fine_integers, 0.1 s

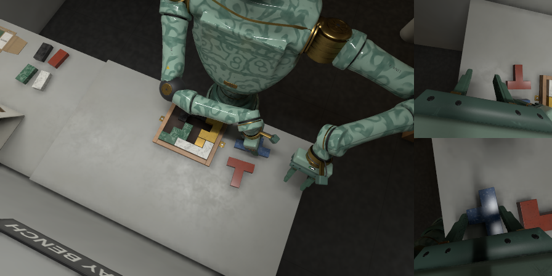R 322 194 891, -2 35 -94, 99 10 1, 70. L 440 339 1020, 49 -4 -87, -9 -100 0, 47. Base. Camera 649 105 1823, -28 -11 -96, -40 92 1
32176,19439,89079,-19128,-21260,-3648,7049,43951,33926,102005,30132,-1341,7990,4741,0,0,0

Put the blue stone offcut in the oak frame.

32280,19324,90938,-19222,-21183,-3648,6024,43960,33913,102011,30133,-1342,7989,4741,2,-12,0
